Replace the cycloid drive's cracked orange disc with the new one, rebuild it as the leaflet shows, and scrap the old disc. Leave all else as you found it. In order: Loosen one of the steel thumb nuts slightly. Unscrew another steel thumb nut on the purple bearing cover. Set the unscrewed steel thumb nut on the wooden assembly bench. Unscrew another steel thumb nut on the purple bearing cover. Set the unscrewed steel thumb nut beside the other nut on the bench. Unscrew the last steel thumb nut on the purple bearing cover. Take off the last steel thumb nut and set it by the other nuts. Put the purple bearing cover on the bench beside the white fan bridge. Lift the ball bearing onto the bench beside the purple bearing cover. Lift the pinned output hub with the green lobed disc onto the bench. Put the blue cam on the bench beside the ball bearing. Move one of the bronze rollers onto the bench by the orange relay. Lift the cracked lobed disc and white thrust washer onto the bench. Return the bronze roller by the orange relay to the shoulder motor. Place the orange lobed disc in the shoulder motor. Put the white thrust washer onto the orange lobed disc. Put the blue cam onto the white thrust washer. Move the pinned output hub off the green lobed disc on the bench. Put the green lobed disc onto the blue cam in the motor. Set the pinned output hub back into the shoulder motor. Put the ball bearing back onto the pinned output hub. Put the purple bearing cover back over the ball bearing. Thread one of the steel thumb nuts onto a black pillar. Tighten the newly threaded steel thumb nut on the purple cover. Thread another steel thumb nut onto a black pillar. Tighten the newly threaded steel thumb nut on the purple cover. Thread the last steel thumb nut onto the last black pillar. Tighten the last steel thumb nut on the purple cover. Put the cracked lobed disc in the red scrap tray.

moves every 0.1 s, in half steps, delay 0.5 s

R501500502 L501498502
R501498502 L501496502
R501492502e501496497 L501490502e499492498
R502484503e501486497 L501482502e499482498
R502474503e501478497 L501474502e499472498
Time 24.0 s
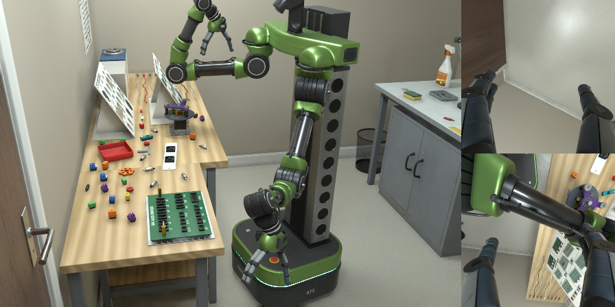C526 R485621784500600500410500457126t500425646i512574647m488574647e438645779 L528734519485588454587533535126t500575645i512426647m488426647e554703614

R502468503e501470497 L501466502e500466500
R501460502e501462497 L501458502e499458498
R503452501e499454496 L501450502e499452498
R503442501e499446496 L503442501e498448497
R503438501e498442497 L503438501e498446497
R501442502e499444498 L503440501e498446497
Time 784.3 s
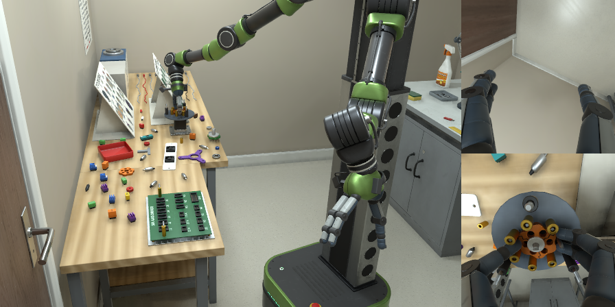C526 R439689758501600500478500598050t500467634i512534636m488534636e502596735 L564641443485588454588533535126t500575645i512426647m488426647e591611538

Rt500499500m500499500
Ri500500499m500500499
hold
Rt500498501i500501500
Rm500500501
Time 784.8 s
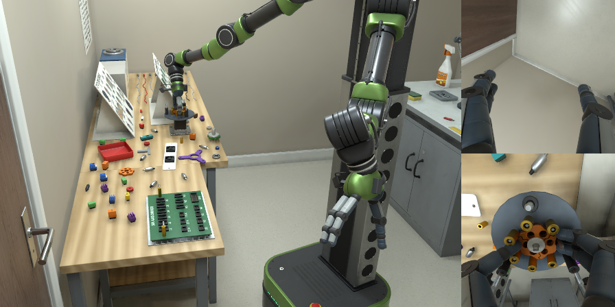C526 R439689758501600500478500598050t500467633i512534635m488534635e501594736 L564641443485588455588533535126t500575645i512426647m488426647e591611538

hold
hold
Rm500501500
hold
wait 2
R503498501501498502500
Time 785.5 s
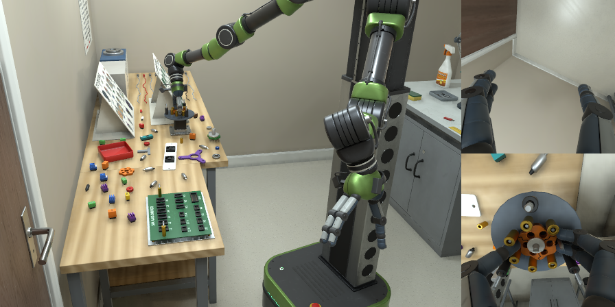C526 R439689758501600500478500598052t500465634i512534635m488534635e501595736 L564641443485588454588533535126t500575645i512426647m488426647e591611538

R503498501503498501500
R504500499504500502500
R503500498506500501500
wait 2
R503502501503500501500
hold
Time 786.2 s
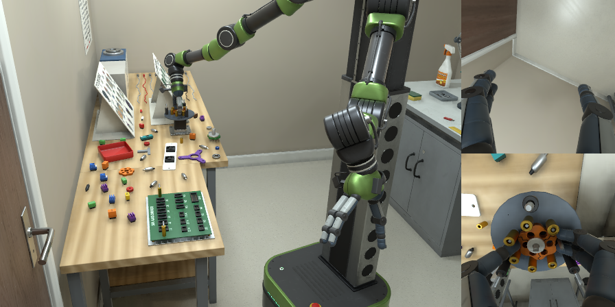C526 R439689758500600500478500598052t500465634i512534635m488534634e502596735 L564641443485588455588533535126t500575645i512426647m488426647e591611538

hold
hold
hold
hold
hold
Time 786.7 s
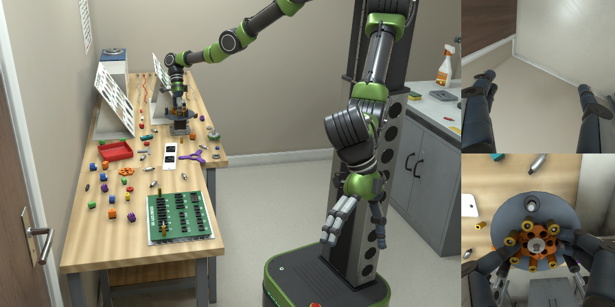C526 R439689758500600503478497598052t500465633i512534635m488535635e504600733 L564641443485588455588533535126t500575645i512426647m488426647e591611538

hold
hold
Rt500501499m500499499
Rt500503498i500498499m500497499
Rt500504498i500497499
Rm500497499
hold
hold
Ri500497499
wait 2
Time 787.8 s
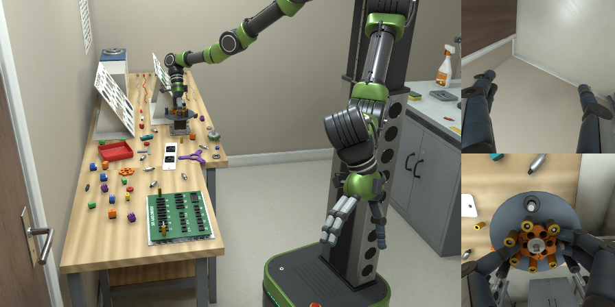C526 R439690758500600503478497597050t500467632i512534634m488533634e505600733 L564641443485588455588533535126t500575645i512426647m488426647e591611538

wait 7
R503498501
hold
R503496501
R502492499
R502490499
R503490498
R503490501
R503490501
R503490501
R502490499t500502499m500498499
R502492499
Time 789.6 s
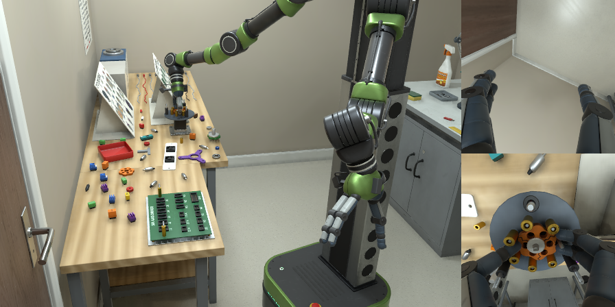C526 R439689758500600504478496597049t500467632i512533634m488533634e505601733 L564641443485588454588533535126t500575645i512426647m488426647e591611538

Ri500500499
Rt500503497i500497496m500497497
R503498501
Rt500504498i500497498m500497498
Rt500503499i500497499m500497499
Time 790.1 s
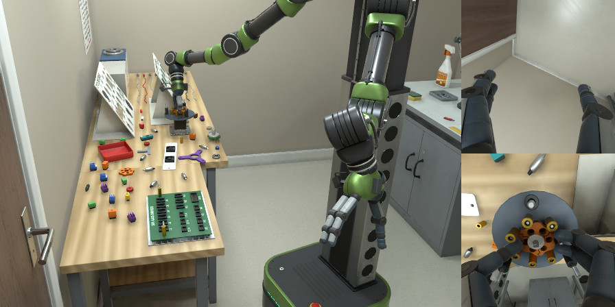C526 R439687758500600504478496598045t500469631i512531633m488531633e507603732 L564641443485588454588533535126t500575645i512426647m488426647e591611538

Ri500498500
Rt500500502i500499501m500499501
Rt500503502i500496501m500496501
hold
Rt500505500i500495500m500495500
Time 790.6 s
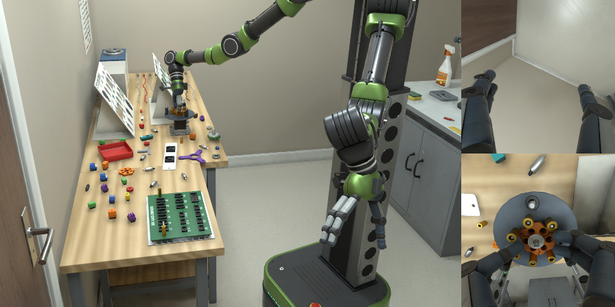C526 R439687758500600504478496597038t500473628i512528630m488528630e507603732 L564641443485588455588533535126t500575645i512426647m488426647e591611538

Rt500505500i500495500m500495500
Rt500505500i500495500m500495500
Rt500505500i500495500m500495500
Rt500505500i500495500m500495500
Rt500505500i500495500m500495500
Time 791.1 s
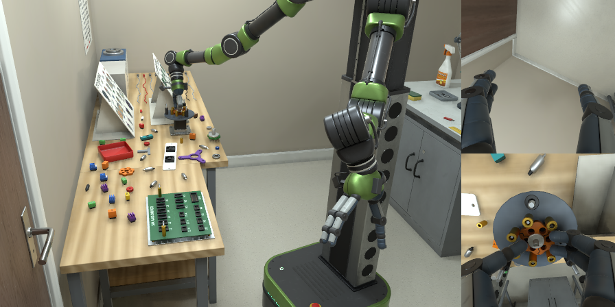C526 R439687758500600504478496597029t500477630i512523630m488523630e507603732 L564641443485588454588533535126t500575645i512426647m488426647e591611538

Rt500505500i500495500m500495500
Rt500505500i500495500m500495500
Rt500499500i500495500m500495500
Ri500495500m500495500
Rt500499499i500495500m500495500
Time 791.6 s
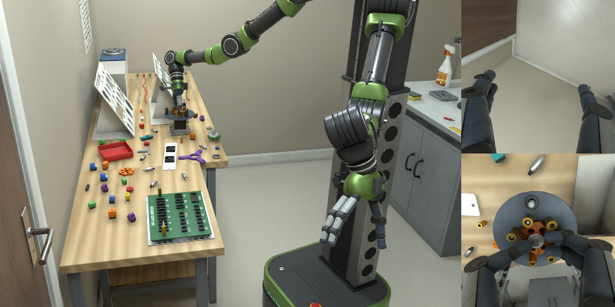C526 R439687758500600504478496597015t500484630i512516630m488516630e507603732 L564641443485588455588533535126t500575645i512426647m488426647e591611538

Ri500495500m500495500
Rt500498500i500508500m500508500
R502498499t500488500i500517500m500518500
Rt500477500i500525501m500525501
Rt500478506i500524507m500523507
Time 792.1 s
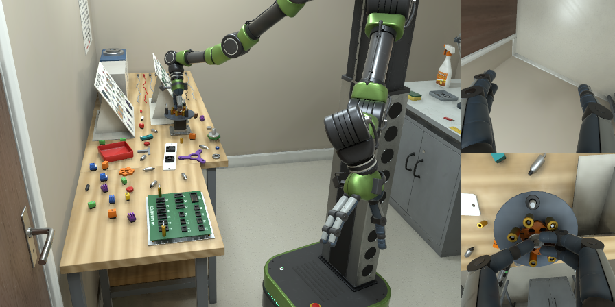C526 R439687758500600504478496597006t500485630i512509631m488509631e507603732 L564641443485588455588533535126t500575645i512426647m488426647e591611538

Rt500487506i500521507m500515506
Ri500510504m500509504
Ri500502501m500509503
R498500501t500501500m500508502
Rt500501500i500498500m500506502
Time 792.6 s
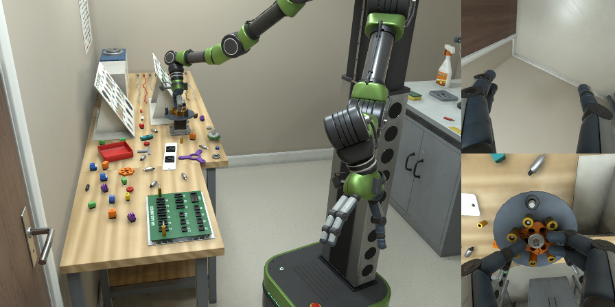C526 R439687758500600504478496597038t500470630i512524631m488525632e507603732 L564641443485588455588533535126t500575645i512426647m488426647e591611538

R500496500
hold
Rm500498499
R503496498m500497499
Rm500496499
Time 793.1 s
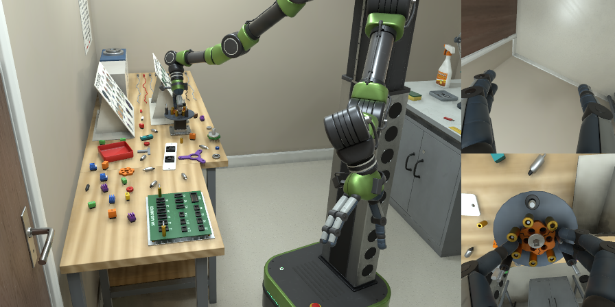C526 R439687758500600504478496598060t500462636i512538637m488539637e507603732 L564641443485588455588533535126t500575645i512426647m488426647e591611538

R502498499t500501500
Rm500496499
hold
Rm500496499
Rm500496499
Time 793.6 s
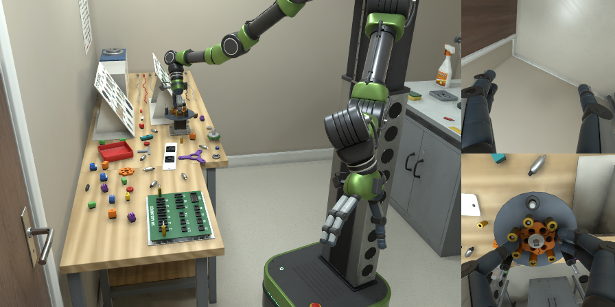C526 R439686758500600504478496597059t500462636i512537637m488539638e507603732 L564641443485588454588533535126t500575645i512426647m488426647e591611538

Rm500495499
hold
hold
Rm500495499
hold
hold
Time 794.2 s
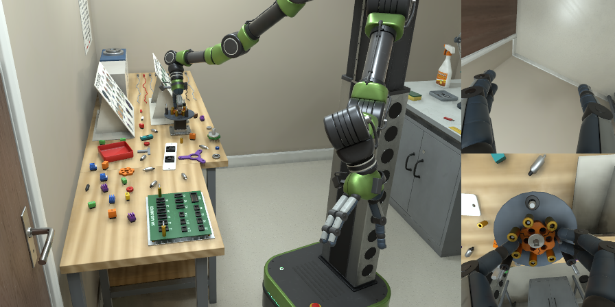C526 R439686758500600504478496597059t500462636i512537637m488538637e507603732 L564641443485588454588533535126t500575645i512426647m488426647e591611538

Rm500495499
hold
hold
hold
R502500496
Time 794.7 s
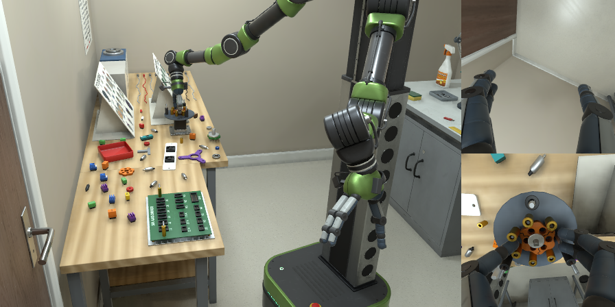C526 R439686758500600504478496597058t500462636i512537637m488537637e507603732 L564641443485588454588533535126t500575645i512426647m488426647e591611538

R502504496
R501506497
R501506497
R499506498m500496500
R501506497
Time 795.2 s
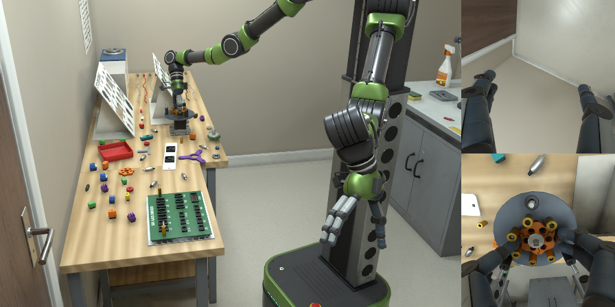C526 R439686758500600504478496598058t500462636i512537637m488537637e507603732 L564641443485588454588533535126t500575645i512426647m488426647e591611538

R499504498m500498501
hold
R500500500m500499501
Rm500500501
hold
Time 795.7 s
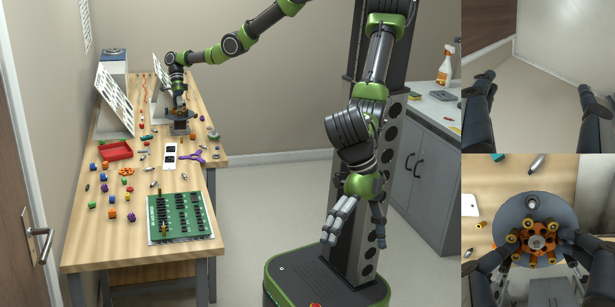C526 R439688758500600504478496598057t500462636i512537637m488535636e506602732 L564641443485588455588533535126t500575645i512426647m488426647e591611538

Rm500501501
Rm500501500
Rm500501500
Rm500501500
Rm500502500
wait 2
Rt500499500
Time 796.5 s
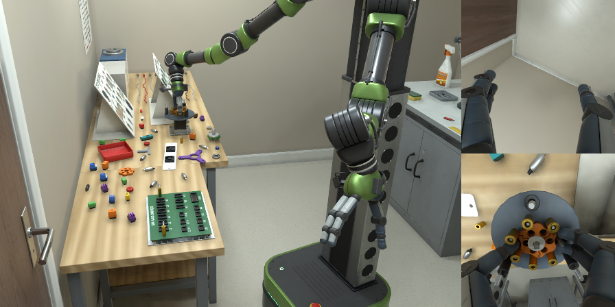C526 R439688758500600504478496598057t500462636i512537637m488535637e506602732 L564641443485588455588533535126t500575645i512426647m488426647e591611538

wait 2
Rm500502501
Rt500502498i500498498m500500498
Rt500503500i500498500m500498500
Rt500505499i500497499m500496499
R500498500t500500499i500500499m500499499
R502500499t500499498m500499498
Rt500499500m500499500
R502500499t500499499m500500499
R502500499
R502502499m500499499
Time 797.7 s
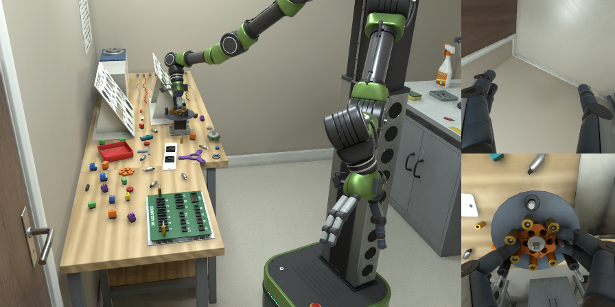C526 R439689758500600504478496598053t500465635i512535636m488535636e506602732 L564641443485588455588533535126t500575645i512426647m488426647e591611538

hold
R503500501t500500501
hold
hold
hold
hold
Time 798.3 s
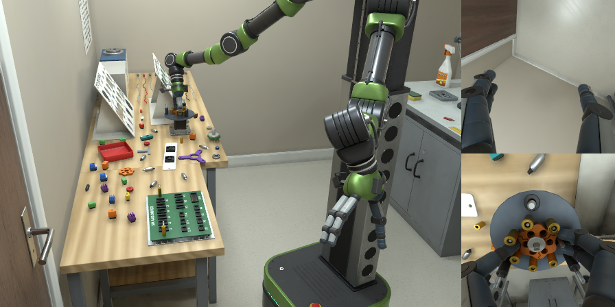C526 R439689758500600504478496598055t500464633i512535635m488536635e505601733 L564641443485588455588533535126t500575645i512426647m488426647e591611538

hold
Rt500501500
hold
Rm500498500
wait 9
Rm500499501
Rt500504496i500496495m500495496
Rt500505496i500495496
Rt500502498i500495496
Rt500501501i500500501m500500501
Rt500504500i500498501m500498501
Rt500505499
R502500499t500505498i500497500m500497500
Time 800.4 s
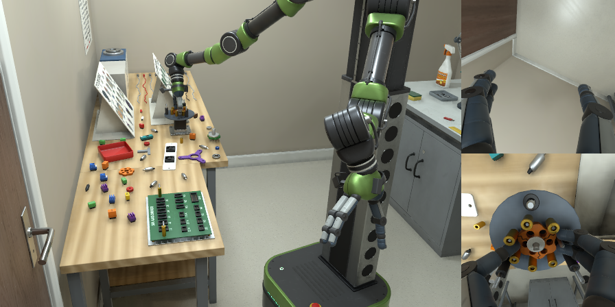C526 R440689758500600504478496598051t500466632i512533633m488534633e505601733 L564641443485588455588533535126t500575645i512426647m488426647e591611538

R502500499i500497499
Rt500503499
hold
hold
hold
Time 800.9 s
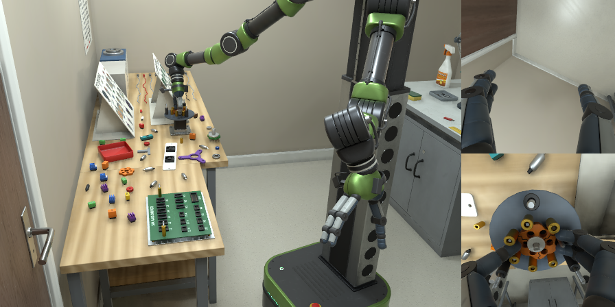C526 R440689758500600504478496598049t500467631i512533633m488533633e506601733 L564641443485588455588533535126t500575645i512426647m488426647e591611538

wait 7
R502496499 L501496502
R502494499e496490501 L501492502
R502492499e496486501
Re494486502 L503494501
hold
Rm500497498
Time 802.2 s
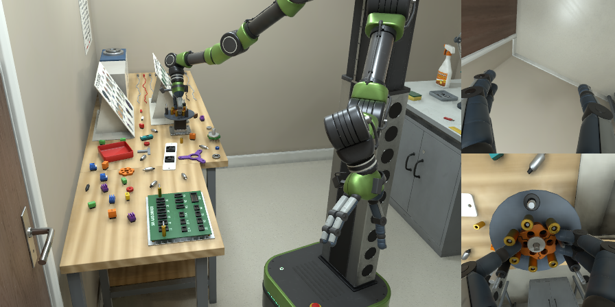C526 R440689758500600504478496598049t500467631i512533632m488533633e506601733 L564641443485588455588533535126t500575645i512426647m488426647e591611538

hold
hold
Rt500503499
Ri500497499
Rt500504498m500497499
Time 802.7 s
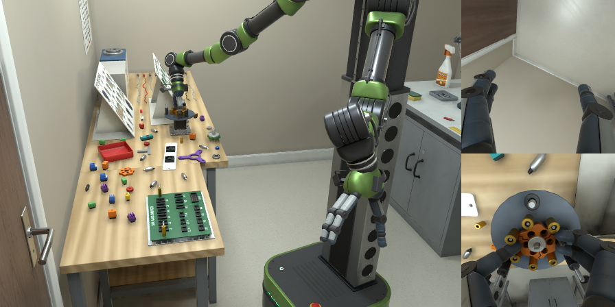C526 R440689758500600504478496598048t500467631i512532632m488533633e505600733 L564640443485588454588533535126t500575645i512426647m488426647e591610538

Ri500496499
Rt500505499i500495499m500496499
Rt500506497i500493497m500494497
hold
hold
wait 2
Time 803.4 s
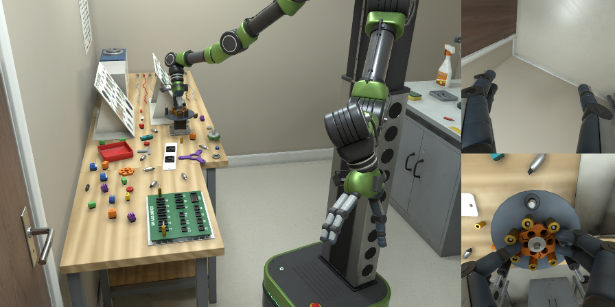C526 R440689758500600504478496598047t500468630i512532632m488532632e505600733 L564640443485588454588533535126t500575645i512426647m488426647e591610538

Rt500506498i500494498m500494498
R503494498i500494498 L502496499
R503492498e497492499 L502494499
Re497490499
hold
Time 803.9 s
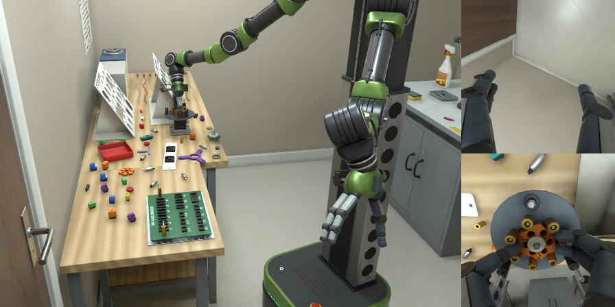C526 R440689758500600504478496598044t500470628i512531631m488531631e505600733 L564640443485588454588533535126t500575645i512426647m488426647e591610538

hold
hold
hold
hold
hold
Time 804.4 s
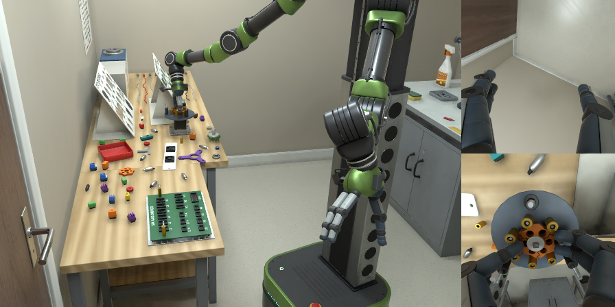C526 R439688758500600504478496598043t500471628i512531631m488530631e505599733 L564639443485588454588533535126t500575645i512426647m488426647e590609538

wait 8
R503496498 L503498501
R503488498e497490499 L503492501e499492498
R503484498e497484499 L503486501e499486498
R503484498e496484501
L504494499
hold
hold
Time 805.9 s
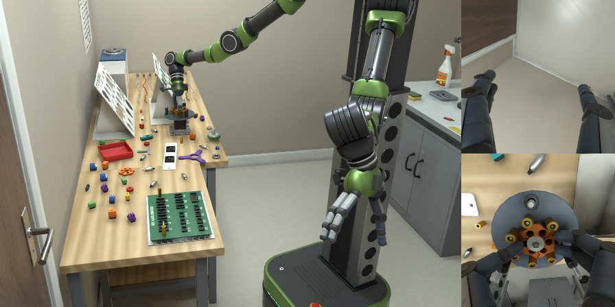C526 R439688758500600504478496597043t500471628i512531631m488530631e505599733 L564639443485588454588533535126t500575645i512426647m488426647e591609538

hold
hold
hold
hold
hold
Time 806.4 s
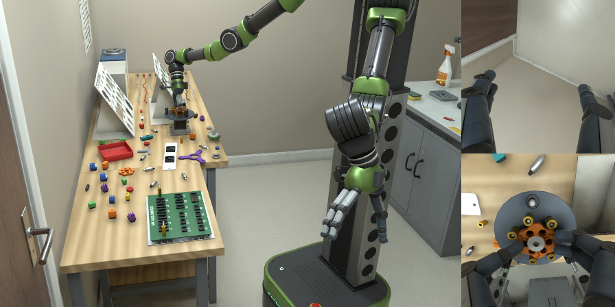C526 R440686758500600504478496597043t500471628i512530631m488530631e505597733 L564637443485588455588533535126t500575645i512426647m488426647e591607538

hold
hold
hold
hold
hold
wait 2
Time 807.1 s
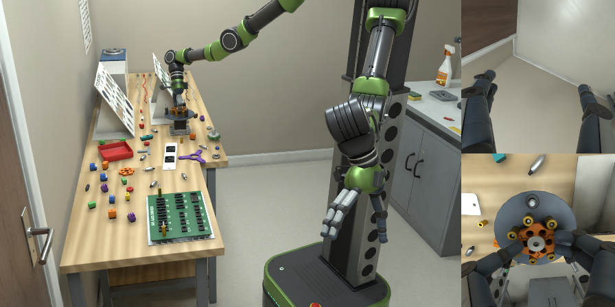C526 R440686758500600504478496597043t500471628i512531631m488530631e506598733 L564637443485588454588533535126t500575645i512426647m488426647e591607538

R502492499e496490501 L502494499
R502482499e496480501 L502484499e497482499
R502470499e496468501 L502472499e497470499
R504466499e497466499 L503470501e497468499
L503478501
R504490499
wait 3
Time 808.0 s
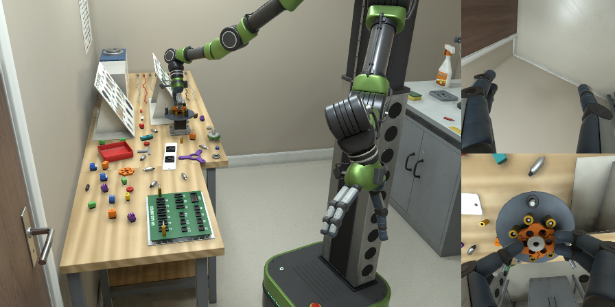C526 R439683758500600504478496597043t500471628i512530631m488530631e505595733 L564635443485588454588533535126t500575645i512426647m488426647e591605538

hold
hold
hold
L503500501
hold
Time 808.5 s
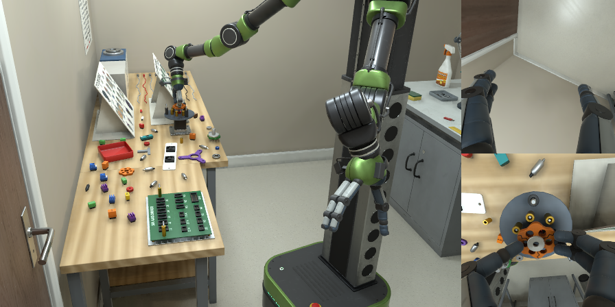C526 R439681757500600504478496597042t500471628i512530631m488530631e506593732 L564632443485588455588533535126t500575645i512426647m488426647e591602538

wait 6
R503494501
R502490499500502500500
R502486499500504500500
R504482499500506500500
R504478499500506500500
R505474497500508500500
R504472495500510500500
R506474491498514501500
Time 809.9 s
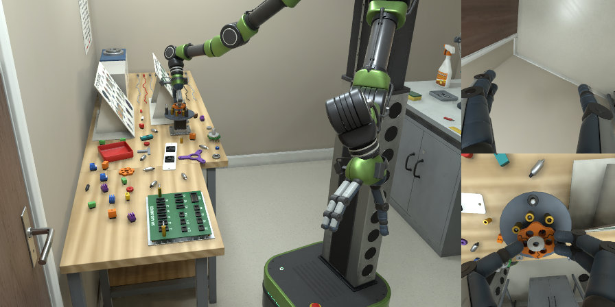C526 R439681758500600504478496597042t500471628i512530631m488530631e506593732 L564632443485588455588533535126t500575645i512426647m488426647e591602538

R509480484498518501500
R510488479500522500500
R509492472500524500500
R510496469500526500500
R510496466500528500500
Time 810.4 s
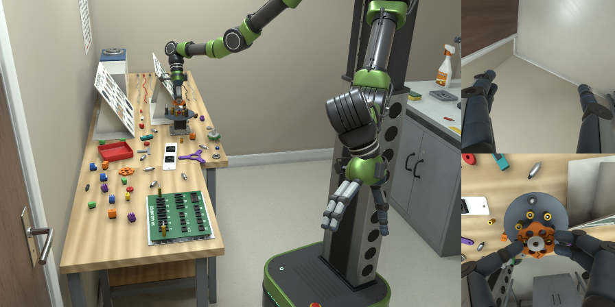C526 R440676757500600504484496599042t500471628i512530631m488530631e509598730 L564632443485588454588533535126t500575645i512426647m488426647e591602538

R510496466500528500500
R512496468500526500500
R512498468500526500500
R510500469498526501500
R510500469498526501500
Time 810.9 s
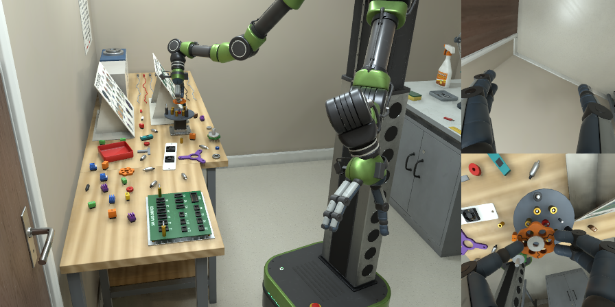C526 R441673752501600503500497600042t500471628i512530631m488530631e516605726 L564632443485588454588533535126t500575645i512426647m488426647e591602538

R510500469498526501500
R512500468500526500500
R513500466500528500500
R512502465501528502500
R514506464501526502500
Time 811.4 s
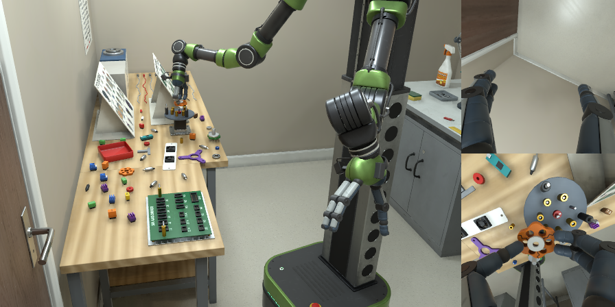C526 R443673744502600503521496598042t500471628i512530631m488530631e523611720 L564632443485588455588533535126t500575645i512426647m488426647e591602538

R513508462500524500500
R513508459500522500500
R512508458500522500500
R514512456498522501500
R514512456498520501500
